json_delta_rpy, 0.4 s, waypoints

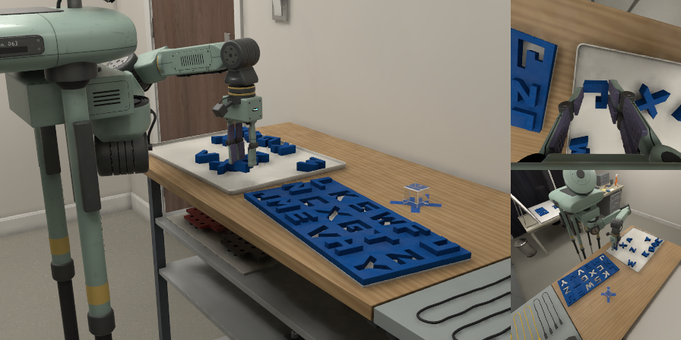R 526 -5 72, 0 -2 -100, -24 97 -2, 40. Base. Camera -225 -1324 517, 49 82 -30, 86 -52 -2

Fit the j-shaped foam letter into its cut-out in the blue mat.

{"arm": {"position": {"x": -9.3, "y": -48.7, "z": 6.5}, "rotation": {"roll": -1.5, "pitch": 1.7, "yaw": 25.0}, "grip": 0.32}}
